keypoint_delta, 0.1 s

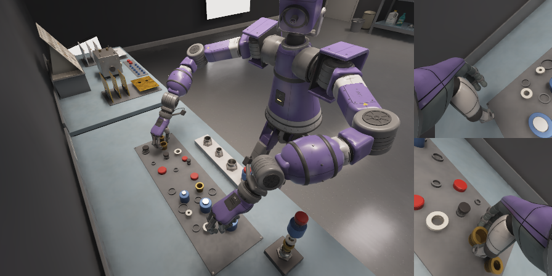R -235 756 845, 1 100 1, -59 1 -80, 35, tips 15 20 125, 24 70 126, 7 71 126, -10 40 66. L 41 626 342, 0 100 0, 92 0 40, 50, tips 14 -14 125, 24 -79 126, 6 -79 125, -10 -40 66. Base. Camera 789, -1 65 76, 100 2 0

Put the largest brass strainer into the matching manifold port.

R500500500490501487510500514t501517496i499491497m499494497r500500498 L500500500504500502496500498i501500500m500499500r500500500 B500500500
